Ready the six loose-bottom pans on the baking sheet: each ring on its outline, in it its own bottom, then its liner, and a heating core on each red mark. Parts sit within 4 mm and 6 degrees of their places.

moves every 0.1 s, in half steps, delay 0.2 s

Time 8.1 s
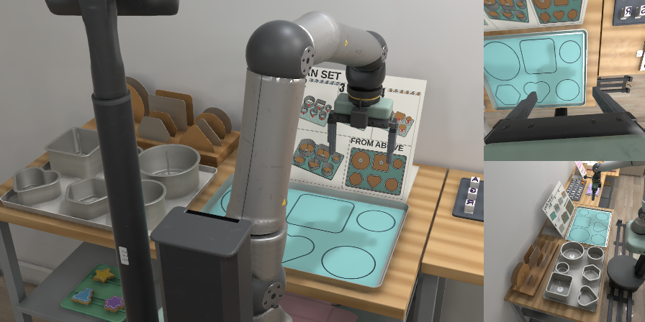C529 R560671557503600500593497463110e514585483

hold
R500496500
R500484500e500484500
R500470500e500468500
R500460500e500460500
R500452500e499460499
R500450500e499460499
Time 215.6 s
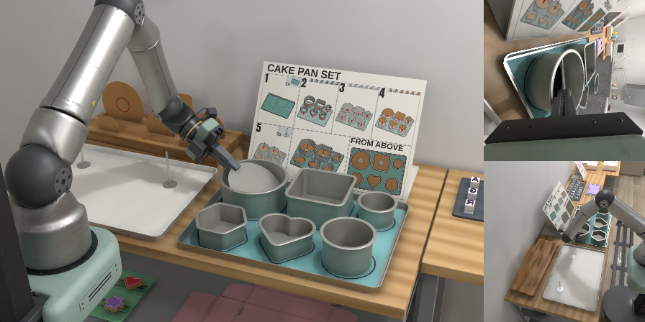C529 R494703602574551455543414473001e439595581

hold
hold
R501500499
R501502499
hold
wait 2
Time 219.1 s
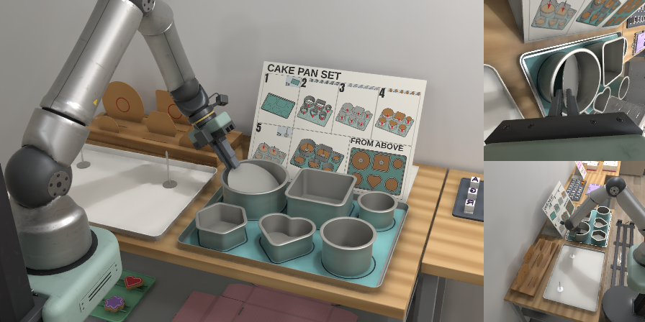C529 R492701604551580469569440458009e446582565

R492464506511500520500
R493464504511500520500e514474452
R494468503510500516503
R496478501509500511500
R497486500504500507500
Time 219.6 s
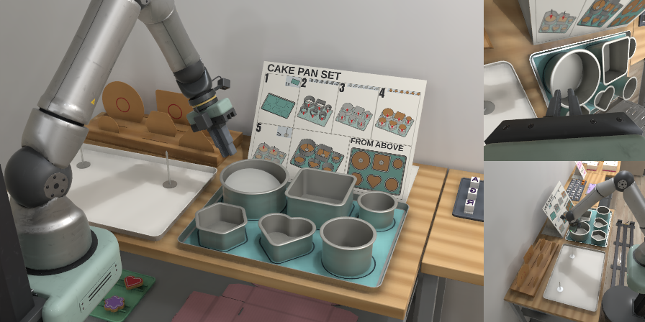C529 R490692605539589477576455453016e448576554

R500494500501500504500
hold
R500500500
hold
hold
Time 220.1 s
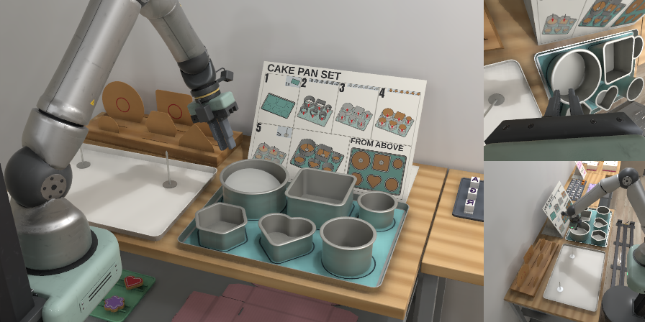C529 R489689605534592480578460452016e449574552

R503504500501504501503
R506508500506508506497
R510512499509512508500
R511514500511516511493
R514518500516520515500
R514522500517522517500
R516524501517522517500
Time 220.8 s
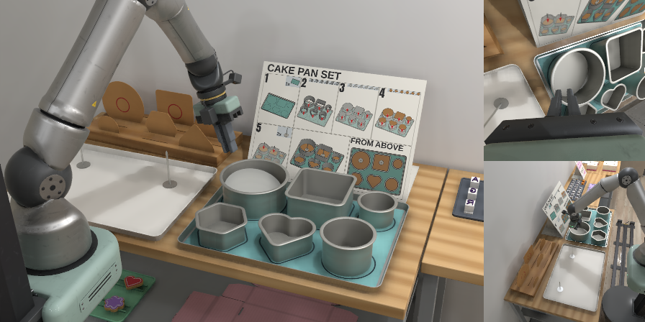C529 R492693605523596485574473439010e454576550

R514522503520524517497
R514522500520524517504
R514520500517522517495
R513518501516520515500
R513516501514518514500
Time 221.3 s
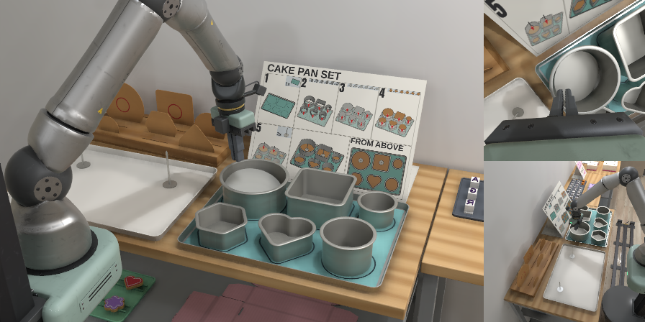C529 R496698605507600497562494422000e464580544

R510516501511516511500
R508522500509512508500
R504526501507506504500
R503528500
R500520503
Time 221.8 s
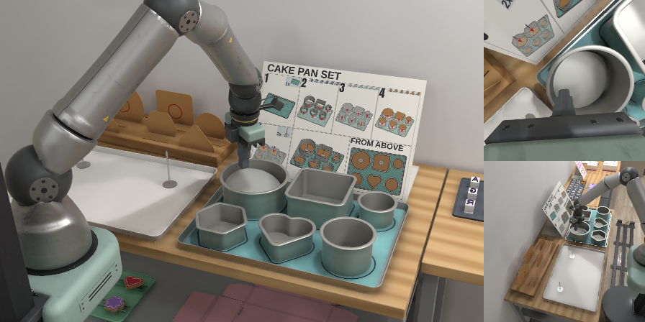C529 R499704606496600509550509414000e471585540

R497512506
R496508504
R499506504
R499506504
R499504504e507508499
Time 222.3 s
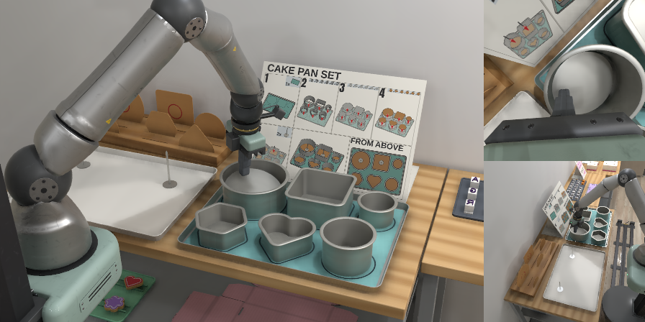C529 R498708607496600509550510414000e472587542

R497504506
R499504504
R497504506
R499504504
R497504503
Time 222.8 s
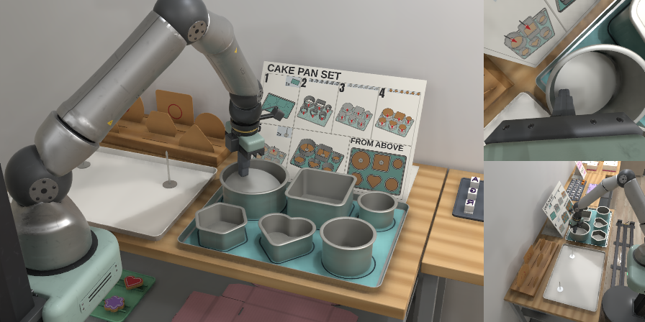C529 R498709608496600509550510414000e473588542

R496504504
hold
hold
R499504501
hold
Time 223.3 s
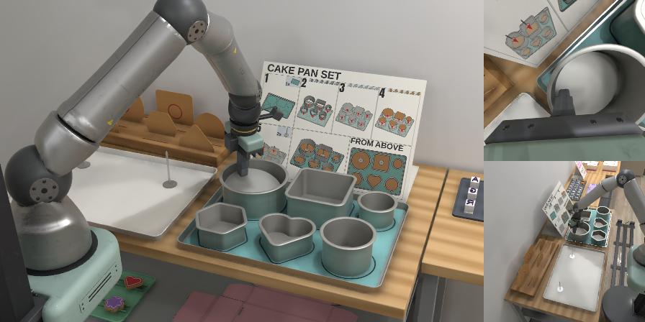C529 R498710609496600509550510414000e473588543

R499504501
hold
hold
hold
R497506503
R497508503
hold
R497510503
R497512503
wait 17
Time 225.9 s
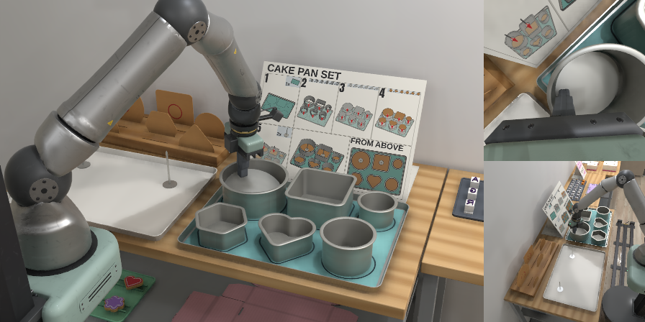C529 R497710609496600509550510414000e473589543

hold
hold
hold
hold
hold
R499512504
hold
R499514504
hold
hold
R499514504
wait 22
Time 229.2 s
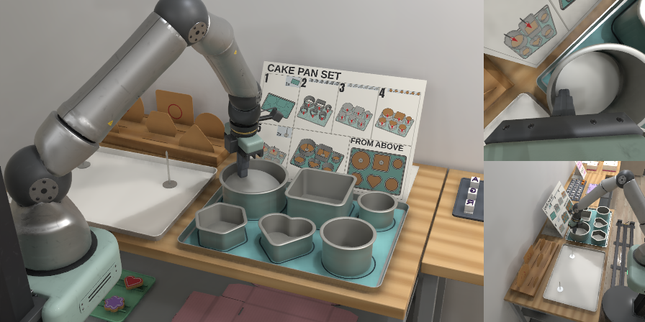C529 R497711609496600509550510414000e473589543

hold
hold
hold
hold
hold
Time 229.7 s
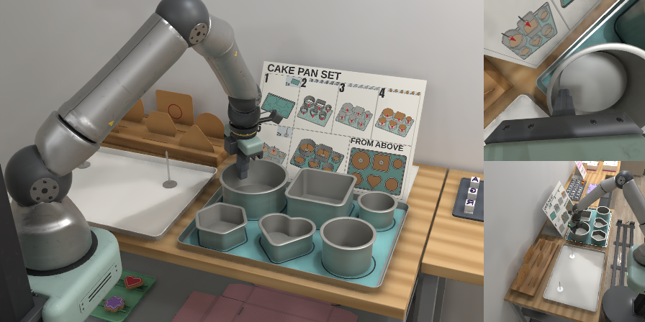C529 R497712609496600509550510414000e473590544

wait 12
R499490499
R500476497
R501466496
R500460497499502501500
R497450500497506503500
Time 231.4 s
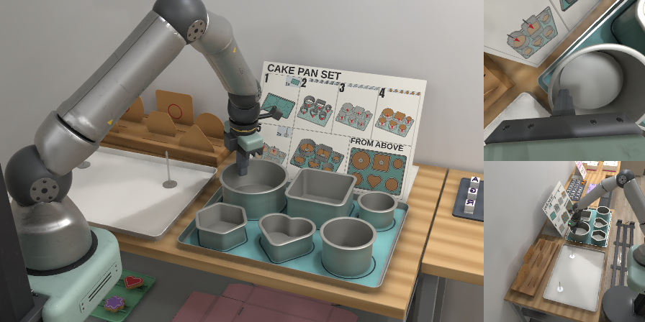C529 R497706609496600509550510414000e472587542

R492440506497510506500
R479430518494516509500
R466428531494522511514
R451446544493526513508
R444464551493528516500
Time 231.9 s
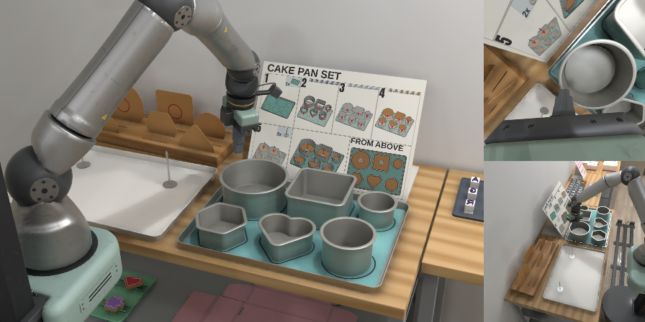C529 R493690612491599506538509408010e465580541

R439476558492530517505e492510531
R439480561493530516509
R442482564494528517500
R442484567494528517503
R440486570496530516500
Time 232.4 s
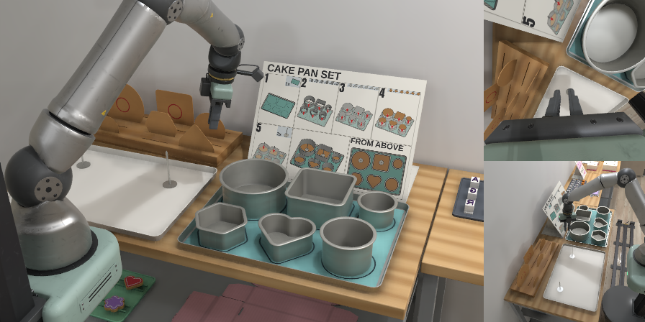C529 R476682628477597504510506401015e461582550

R435488571497530517500
R437494575499528518500
R441498579500528517500
R440500581500528514500
R441500579501526516500e492532540
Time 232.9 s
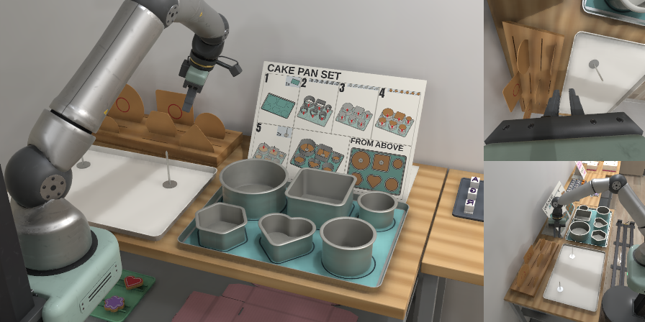C529 R458680651462592510478501402018e457588562

R445508578501526516500
R452518577501524513500
R465534567501516510500
R483546548501510507500
R496546530
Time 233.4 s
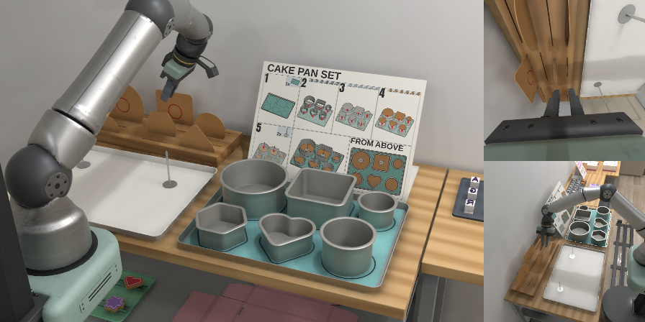C529 R445686671454587518459498409018e454599575

R496540518
R497534511
R499530507
R500526503
R500524500
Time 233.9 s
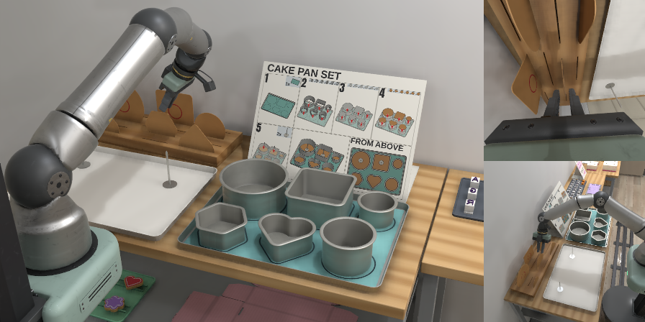C529 R444696675454587519458498409018e454608580

R500522500
R500518500
R500510500
hold
hold
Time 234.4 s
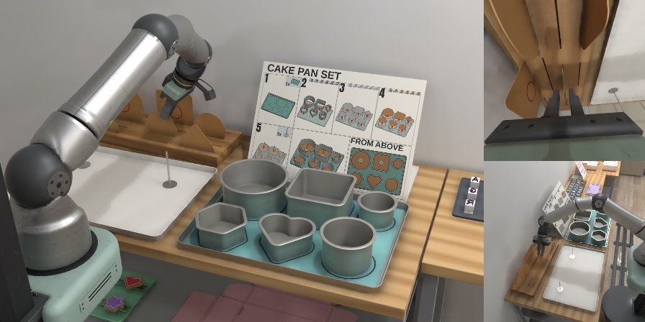C529 R444700675454587519458498409018e455611582

R500500500500500500494
hold
hold
R500502500500500500504
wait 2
R500500500500500500488
hold
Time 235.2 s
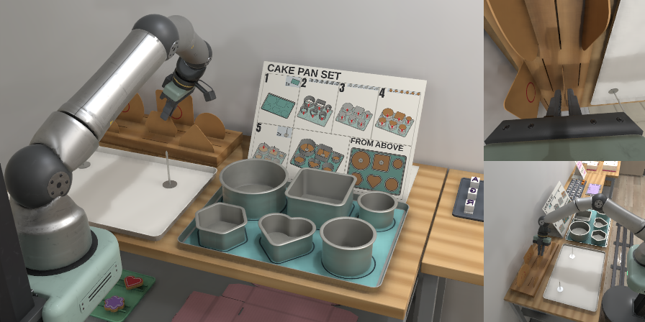C529 R444700675454587519458498409012e455611582

hold
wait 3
R499490499
R500482497
R500476497
R499476499
